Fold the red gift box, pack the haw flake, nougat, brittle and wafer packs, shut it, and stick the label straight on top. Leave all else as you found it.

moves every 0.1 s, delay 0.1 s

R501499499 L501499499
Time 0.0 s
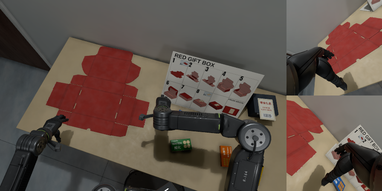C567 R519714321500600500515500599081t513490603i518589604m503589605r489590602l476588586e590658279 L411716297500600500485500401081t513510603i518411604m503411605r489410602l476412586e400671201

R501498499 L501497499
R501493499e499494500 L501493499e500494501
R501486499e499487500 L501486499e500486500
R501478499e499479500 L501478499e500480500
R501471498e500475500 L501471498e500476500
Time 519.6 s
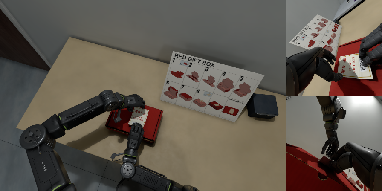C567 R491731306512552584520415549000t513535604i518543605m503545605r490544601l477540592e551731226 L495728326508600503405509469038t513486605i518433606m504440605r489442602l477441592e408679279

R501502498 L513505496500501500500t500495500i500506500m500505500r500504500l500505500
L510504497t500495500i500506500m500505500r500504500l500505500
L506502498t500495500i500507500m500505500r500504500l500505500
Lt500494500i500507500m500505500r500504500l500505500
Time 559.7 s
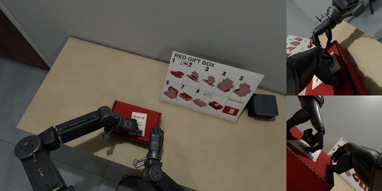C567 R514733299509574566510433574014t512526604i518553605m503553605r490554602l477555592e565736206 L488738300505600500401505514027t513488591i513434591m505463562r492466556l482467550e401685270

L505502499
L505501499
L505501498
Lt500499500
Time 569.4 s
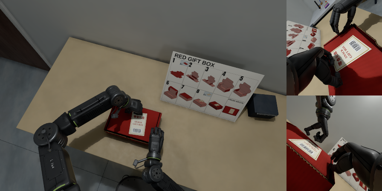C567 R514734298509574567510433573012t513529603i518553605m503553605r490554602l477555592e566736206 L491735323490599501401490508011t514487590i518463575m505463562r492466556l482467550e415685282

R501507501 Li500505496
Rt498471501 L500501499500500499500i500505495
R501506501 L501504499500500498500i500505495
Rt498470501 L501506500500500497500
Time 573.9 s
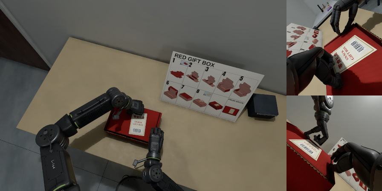C567 R514734298509574567510433573011t512529604i518553605m503553605r490554602l477555592e566736206 L494738323496600501400496507009t514489591i516473565m505463562r492466556l482467550e416687281

hold
Rt499471502 L505503499
L505503499t500498500
hold
Rt500471502 L505502499
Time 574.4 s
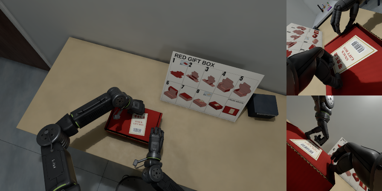C567 R514734298509574567510433573012t512528603i518553605m503553605r490554602l477555592e566736206 L495738324496600501400496507009t513490591i516473565m505463562r492466556l482467550e417687282

hold
Rt500472502
hold
Rt501472502
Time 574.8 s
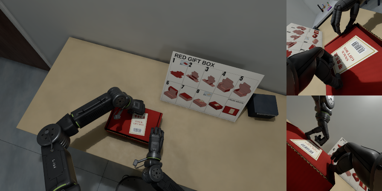C567 R514734298509574567510433573012t512528603i518553605m503553605r490554602l477555592e566736206 L495738324496600501400496507009t513490591i516473565m505463562r492466556l482467550e417687282

hold
Rt501473503
L502503499
L500503499
Rt502473502 L498503499
R501506501 L496502499
R500503501 L497502500
R500498502t501472502
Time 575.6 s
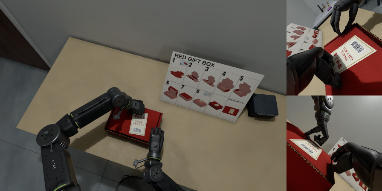C567 R514734298509574567510433573012t513529603i518553605m503553605r490554602l477555592e566736206 L494738323496600501400496508007t512487591i516473565m505463562r492466556l482467550e416687281

R501493505499497500500
R502490508499494500500
R504491511499491500500t501478501
R505494513499489499500t500484500
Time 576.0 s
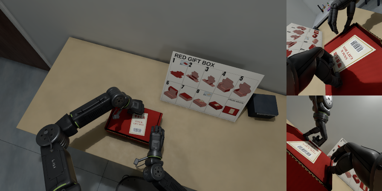C567 R514731300506575566507434574024t513516606i518553605m503553605r490554602l477555592e568735209 L494738324497600501400496508006t513486590i516473565m505463562r492466556l482467550e416687281

R506497515498488499500t500491500
R506499517498488500500t498498500
R507500518498488500500t498503500
R507499518499488500500t497507500
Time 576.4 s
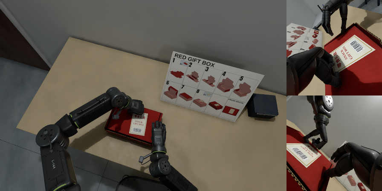C567 R516730305497576565497435576032t514508606i518553605m503553605r490554602l477555592e575732214 L494738324497600501400497508006t513486590i516473565m505463562r492466556l482467550e416687281

R506499517499487500500t498509500
R506499516499487500500t499512500
R505500516499488500500t500511499
R505501517499488500500t501509499
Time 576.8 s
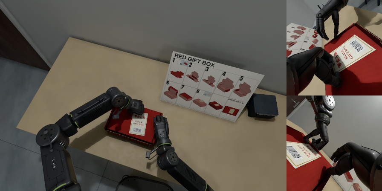C567 R517730311488577562485437576022t512519606i518553605m503553605r490554602l477555592e584728220 L494738324497600501400496508006t513486590i516473565m505463562r492466556l482467550e416687281

R504501517499487500500e534470531
R504502516499487500500e547450546
R504502515498489500500e547439551
R507504513498491500500e538440545
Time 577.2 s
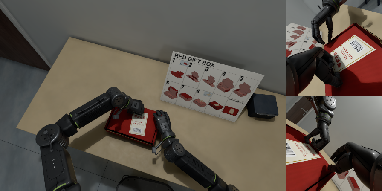C567 R518730317480578559474437573015t513525605i518553605m503553605r490554602l477555592e596715233 L494738324497600501400496508006t513486590i516473565m505463562r492466556l482467550e416687281

R508503510498493500500e524454530
R506502507498494500500e514470518
R503501504e506484509
hold
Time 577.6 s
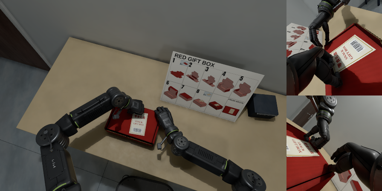C567 R520731321475579556468439572015t513525605i518553605m503553605r490554602l477555592e603703241 L494738324496600501400496508006t513486590i516473565m505463562r492466556l482467550e416687281

hold
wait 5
R499500499
hold
hold
